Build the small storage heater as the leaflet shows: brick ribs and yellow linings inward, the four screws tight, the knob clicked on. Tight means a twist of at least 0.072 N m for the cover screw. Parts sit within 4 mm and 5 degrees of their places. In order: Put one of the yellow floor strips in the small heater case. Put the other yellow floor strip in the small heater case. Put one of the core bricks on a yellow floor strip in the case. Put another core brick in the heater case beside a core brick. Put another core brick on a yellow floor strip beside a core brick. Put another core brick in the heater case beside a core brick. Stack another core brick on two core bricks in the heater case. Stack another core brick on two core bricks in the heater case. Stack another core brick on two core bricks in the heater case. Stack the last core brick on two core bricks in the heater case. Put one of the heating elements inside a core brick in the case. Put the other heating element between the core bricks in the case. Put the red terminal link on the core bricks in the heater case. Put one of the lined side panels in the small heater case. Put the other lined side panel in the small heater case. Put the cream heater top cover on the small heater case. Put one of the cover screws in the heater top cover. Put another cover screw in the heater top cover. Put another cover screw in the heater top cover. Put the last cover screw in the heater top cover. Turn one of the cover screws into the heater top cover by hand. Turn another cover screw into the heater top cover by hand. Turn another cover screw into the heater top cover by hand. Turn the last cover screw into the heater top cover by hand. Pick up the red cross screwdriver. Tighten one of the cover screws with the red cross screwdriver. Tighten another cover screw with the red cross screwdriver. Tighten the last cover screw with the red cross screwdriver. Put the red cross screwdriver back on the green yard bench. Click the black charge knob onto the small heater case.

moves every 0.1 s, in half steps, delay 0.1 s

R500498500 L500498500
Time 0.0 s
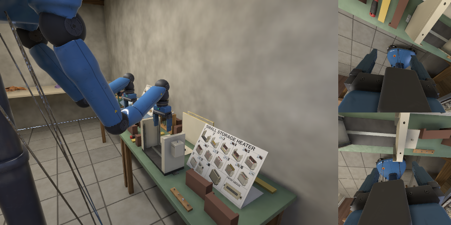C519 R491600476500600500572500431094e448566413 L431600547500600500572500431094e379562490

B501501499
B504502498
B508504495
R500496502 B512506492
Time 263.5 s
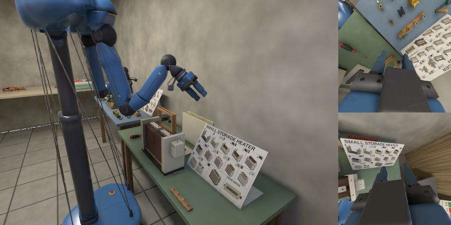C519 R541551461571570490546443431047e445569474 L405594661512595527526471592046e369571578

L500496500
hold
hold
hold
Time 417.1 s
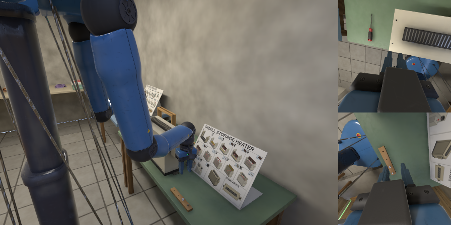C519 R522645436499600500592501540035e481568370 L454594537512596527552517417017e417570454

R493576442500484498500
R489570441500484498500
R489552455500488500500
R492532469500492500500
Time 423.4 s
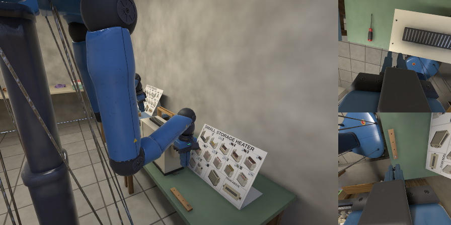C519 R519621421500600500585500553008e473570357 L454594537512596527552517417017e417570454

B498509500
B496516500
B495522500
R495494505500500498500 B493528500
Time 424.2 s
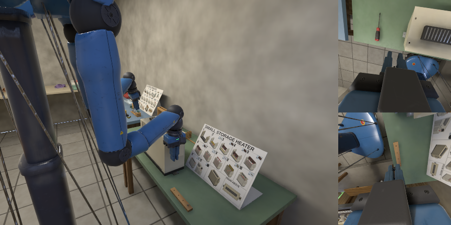C519 R508621432500600500585500553008e459570369 L442594548512596527552517416017e404570467

B489545500
B488547500
B488548499
B488548499
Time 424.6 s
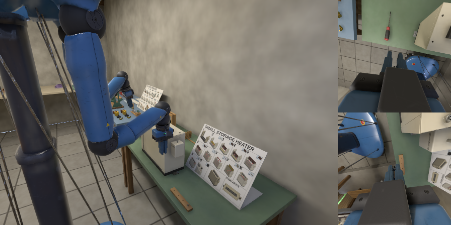C519 R491621448500600500585500553008e444570384 L426594564512596527552517416017e389570481

B489546500
B489543499
B490540499
B491536500
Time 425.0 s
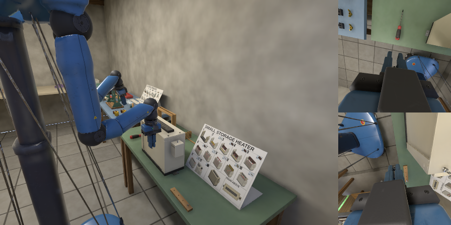C519 R476621463501600500585500553008e429570398 L411595579512596527552517416017e374570496

B492532500
B494526499
B495521499
B496515500
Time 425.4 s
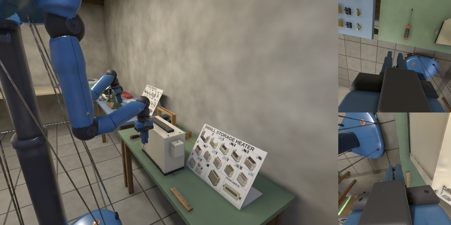C519 R465621473501600500585499553008e418570409 L400594590512596527552517416017e364570507

B498509500
hold
hold
hold
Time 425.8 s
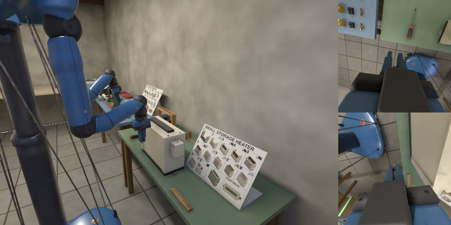C519 R462621477501600500585499553008e415570412 L397595593512596527552517416017e361570510

hold
hold
hold
R494488513 L498498500
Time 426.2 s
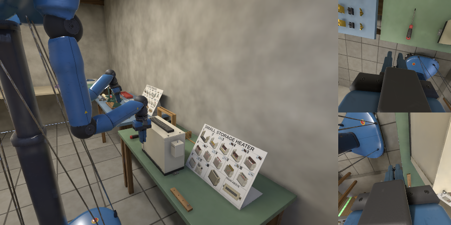C519 R463621476500600500585500553008e415570412 L398594592512596527552517416017e361570510

R489478529
R481464549
R472452566
R470452579
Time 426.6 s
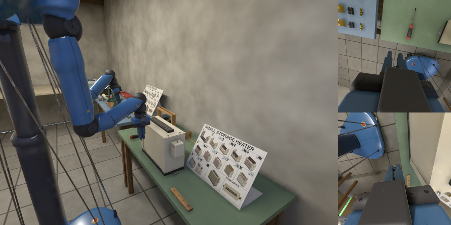C519 R460617482501600500585499553008e417570415 L398595592512596527552517416017e361570510

R474458587
R483468591
R493476593
R502482595
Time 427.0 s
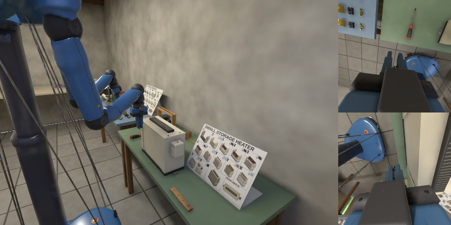C519 R455609501501600500585500553008e423568430 L398595592512596527552517416017e361570510

R508486596
R510486596
R508484594
R506478595
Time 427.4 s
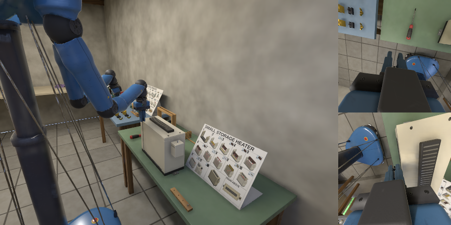C519 R456607522500600500585500553008e428560449 L398595592512596527552517416017e361570510

R505474589
R501476567 L500496500
R498480543
R500488520
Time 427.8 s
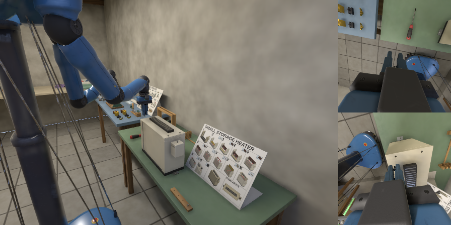C519 R457603541500600500585500553008e432549465 L398595593512596527552517416017e361570510

R501492504
hold
hold
hold
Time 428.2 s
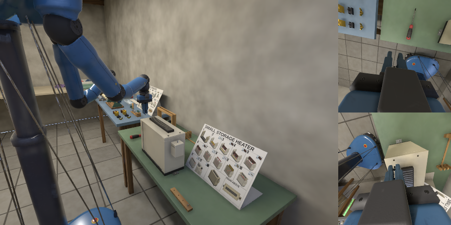C519 R457602544500600500585500553008e432547468 L398595592512596527552517416017e361570510

hold
hold
hold
hold
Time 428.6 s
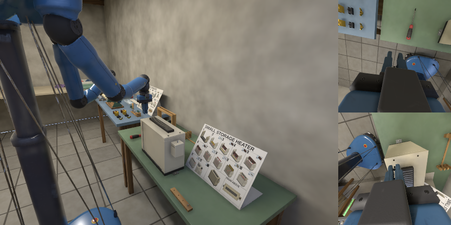C519 R457602544500600500585500553008e432547467 L398595592512596527552517416017e361570510

hold
hold
R502496500
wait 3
R498504500
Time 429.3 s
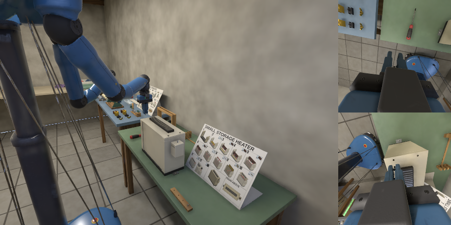C519 R457602544500600500585500553008e432547467 L398595592512596527552517416017e361570510

R496516503
R495522505
R495522507
R497516505
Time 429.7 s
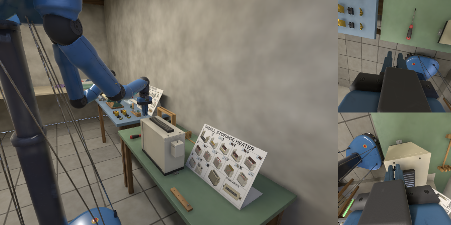C519 R457606544500600500585500553008e432546468 L398595592512596527552517416017e361570510

R498506502
hold
R500496498
hold
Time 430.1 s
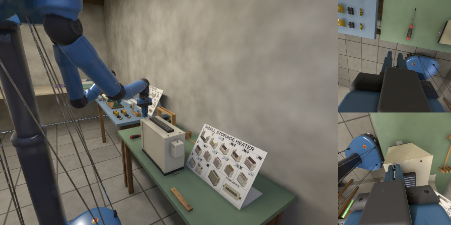C519 R456609545500600500585500553008e432546469 L398595592512596527552517416017e361570510

hold
hold
R498496502
hold
R500500500
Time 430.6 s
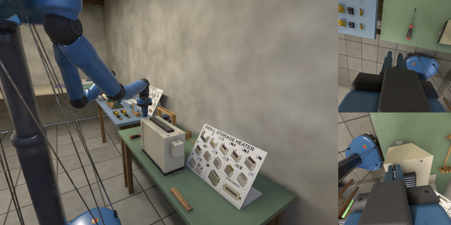C519 R456609545500600500585500553008e432546469 L398595592512596527552517416017e361570510

R500504500
hold
hold
R500496498
R500496498
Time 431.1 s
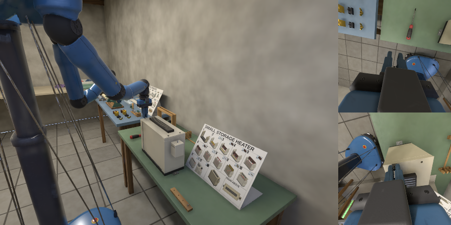C519 R456610545500600500585499553008e432546469 L398595592512596527552517416017e361570510

hold
hold
R500502500
R500508500
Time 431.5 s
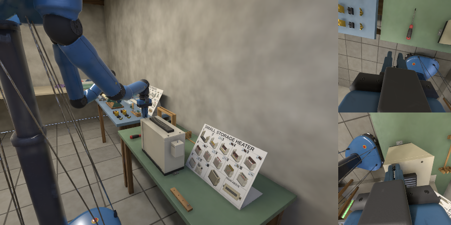C519 R456610545500600500585500553008e432546469 L398595592512596527552517416017e361570510

R500506500
hold
hold
hold
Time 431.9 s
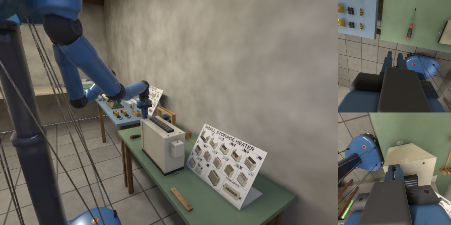C519 R456612545500600500585500553008e432546469 L398595592512596527552517416017e361570510

R500494500500500500514
R500494500500500500509
hold
hold
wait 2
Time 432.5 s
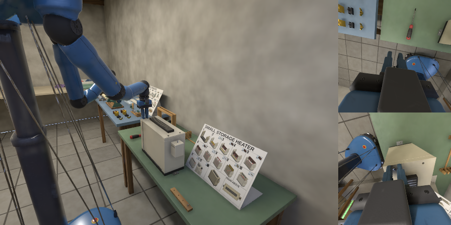C519 R456612545500600500585500553017e432546469 L398595592512596527552517416017e361570510

R502484500
R502466500
R522458488
R557464469
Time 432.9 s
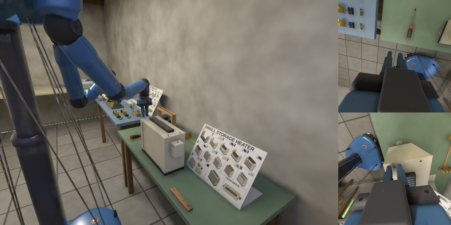C519 R457607545500600500585500553017e432546469 L398595592512596527552517416017e361570510

R581476456
R589484446
R590490440
R589490436
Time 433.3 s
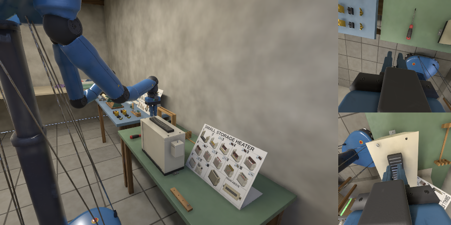C519 R475603534500600500585500553017e438548463 L398595592512596527552517416017e361570510

R583488433
R578488430
R575486426
R574488420
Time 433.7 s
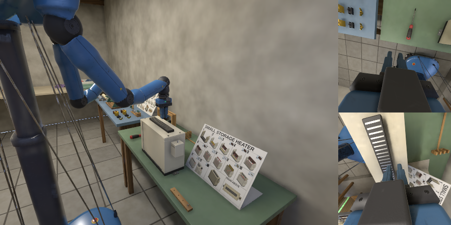C519 R493602519500600500585500553017e446551456 L398595592512596527552517416017e361570510

R570490417
R565490412
R560494411500500500504
R556502410
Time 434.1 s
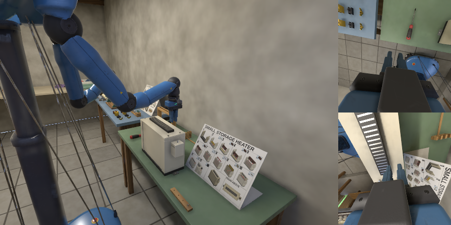C519 R508600500500600501585500553017e451554446 L398595592512596527552517416017e361570510

R552512409498498500503
R549520407
R546530410
R542540410
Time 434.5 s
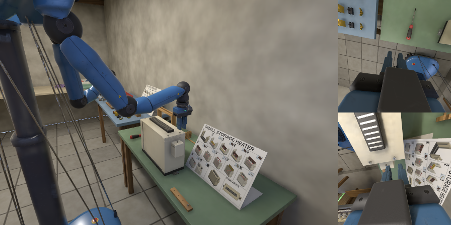C519 R520605480499600500584500554021e454556437 L398595592512596527552517416017e361570510

R536544412500500498506
R530546411
R523548410500500498509
R517550411
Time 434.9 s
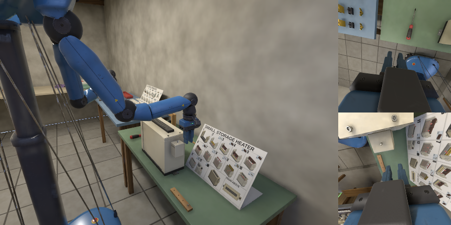C519 R526614462500600500584500554020e454559428 L398595592512596527552517416017e361570510

R511550408500502500512
R508548407
R503550408498500498503
R496550407
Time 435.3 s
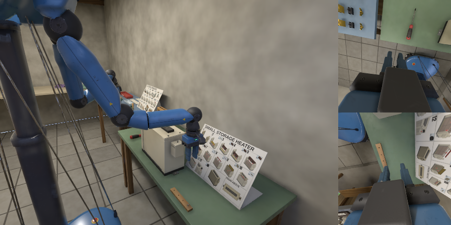C519 R529628439500600501585500553035e453561420 L398595592512596527552517416017e361570510

R490548408500500500503
R485548409
R483542422
R483530442
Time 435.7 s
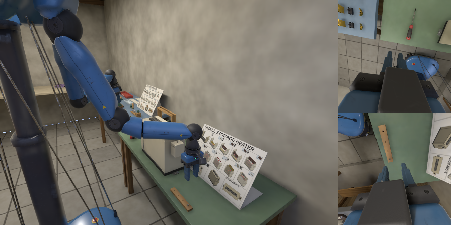C519 R527640419499600501585500553038e450563413 L398595592512596527552517416017e361570510

R490514467
R495504487
R500498498498500500504
hold
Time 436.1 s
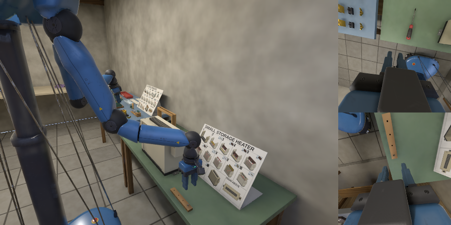C519 R525644413500600500585500553038e448564410 L398595592512596527552517416017e361570510

hold
hold
R500494500500500498504
R500494500500500498504
R498496500500500500504
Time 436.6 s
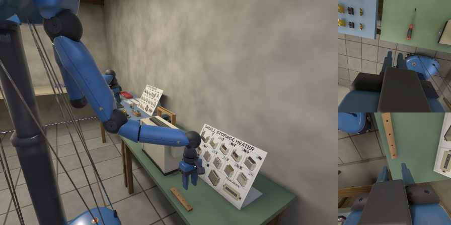C519 R525643413500600500585500553038e448564411 L398595592512596527552517416017e361570510

R498496500500500500497
hold
hold
hold
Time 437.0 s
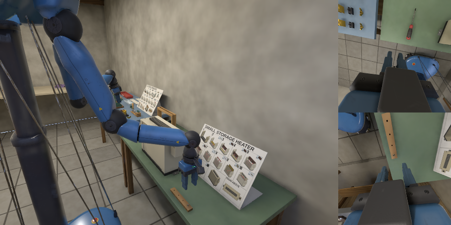C519 R525643413500600500585500553040e447564411 L398595592512596527552517416017e361570510

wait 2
R500500500 L500500500
R500510500e502514500 L500510500e500516500
R500526500e502532500 L500526500e500532500
R500540500e502540500 L500540500e500542498
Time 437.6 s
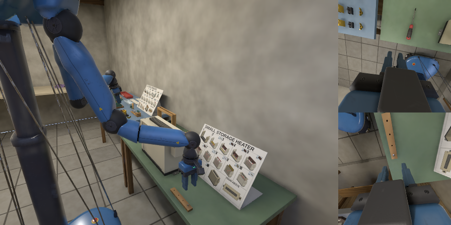C519 R525645413500600500585500553039e448565411 L398596592512596527552517416017e361571509

R502544500e504540499 L500546500e499542496
R502542500e504540499 L500542500e500542498
R500536500e502540500 L500536500e500540500
R498534500e500540500 L500532500e500540500
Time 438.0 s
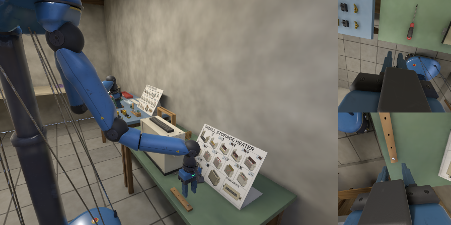C519 R525656413500600500585500553039e448574411 L398607592512596527552517416017e360580509

R498534500e500540500 L498534500e500540500
R500534498e500540500 L498532500e500540502
R500524500e498542498 L500524500e503540504
R500508500e498528498 Le503526506
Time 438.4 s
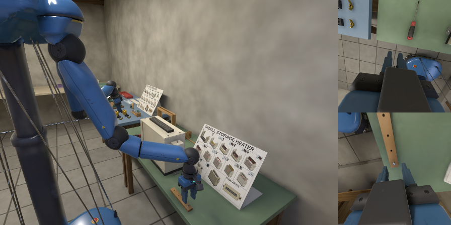C519 R525664413500600500585500553039e448583410 L398615592512596527552517416017e360589509

L500498500
hold
hold
hold
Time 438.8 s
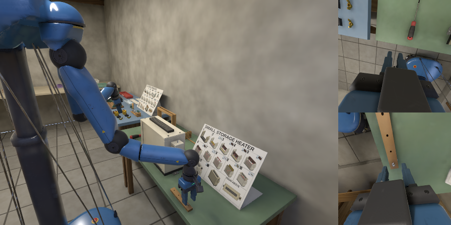C519 R525666413500600500585500553039e447586410 L398617593512596527552517416017e361592510

hold
hold
hold
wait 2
R496514499502500502481
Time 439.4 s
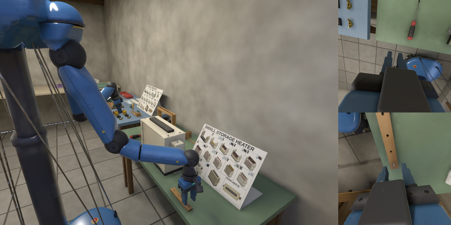C519 R525666413500600500585500553039e447586410 L398617592512596527552517416017e361592510

R494530499
R498524498
R500510500
R500502500
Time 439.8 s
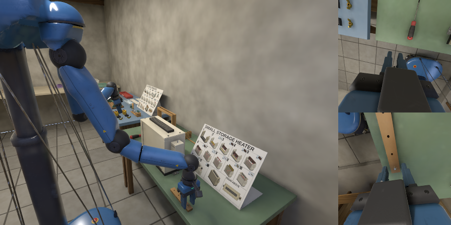C519 R524671413499600501585500553033e449586410 L398617592512596527552517416017e361592510

hold
hold
R500494500500500500480
hold
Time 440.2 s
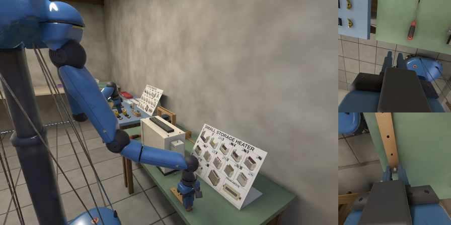C519 R524672413500600501585500553020e449586410 L398617592512596527552517416017e361592510

hold
hold
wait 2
R500486500
R500474500
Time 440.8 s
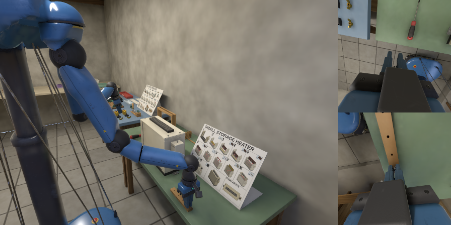C519 R524671413500600501585500553008e449586410 L398617592512596527552517416017e361592510

R500464500
R500458500
R498460500
R498468500
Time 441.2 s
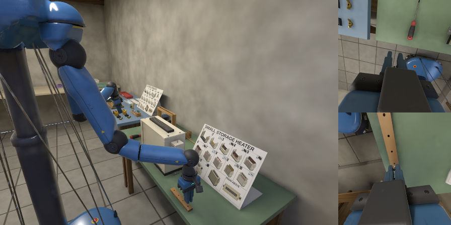C519 R524664413500600501585500553008e447586410 L398617592512596527552517416017e361592510

R500480500
hold
hold
hold
hold
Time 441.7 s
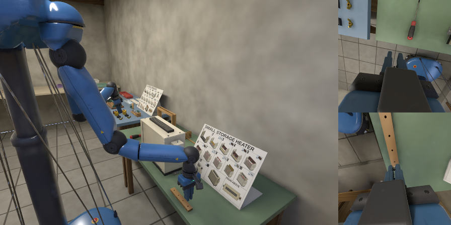C519 R524661413500600501585500553008e446587410 L398617592512596527552517416017e361592510

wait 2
R509484513
R518470529
R526454552
R532442571500500498500
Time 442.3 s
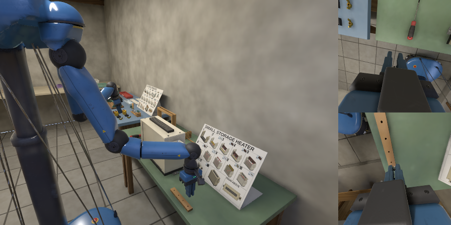C519 R527657417500600501585500553008e448586411 L398617592512596527552517416017e361592510

R534436579
R528434580
R522432581502500500500
R516432582
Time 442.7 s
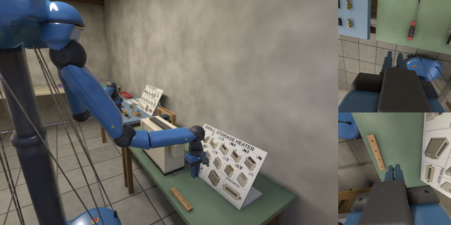C519 R534644435501600500585499553008e454583417 L398617593512596527552517416017e361592510

R512434583
R508432584502500500500
R502432585
R498432584
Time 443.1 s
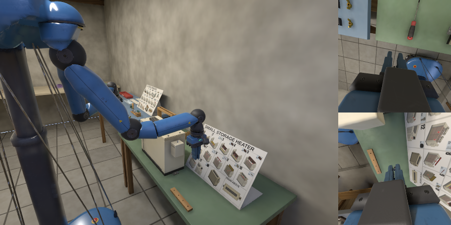C519 R536630453502600501585498553008e460579425 L398617592512596527552517416017e361592510

R494432583
R487432582502500500500
R481434581
R477436584
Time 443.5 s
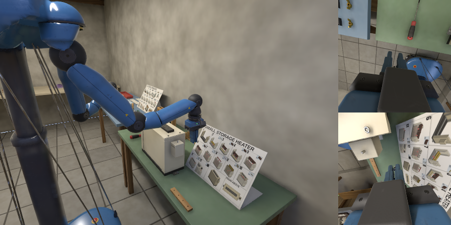C519 R534616472502600502585497553008e463574434 L398617592512596527552517416017e361592510

R472444587
R466452588
R463460591
R459470593
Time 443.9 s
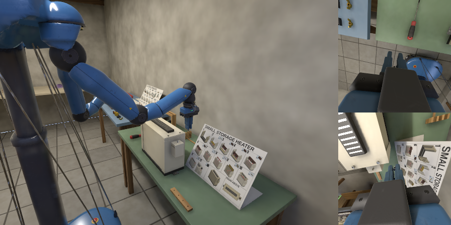C519 R528605491502600502585497553008e464569444 L398617592512596527552517416017e361592510

R455480594
R453488593
R448492589
R441496587502500502500
